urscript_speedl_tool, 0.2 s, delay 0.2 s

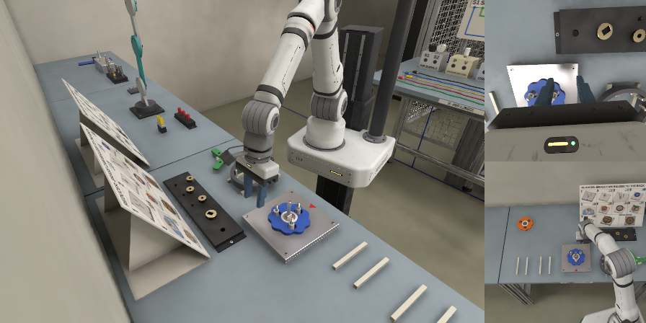R 8 521 590, -9 99 -8, -62 1 79, 41. Camera 619, -3 56 82, 100 4 0

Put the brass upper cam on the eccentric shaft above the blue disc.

speedl(in_tool([0.024, 0.015, 0.000, 0.00, -0.10, 0.40]), a=5)
rq_move(160)
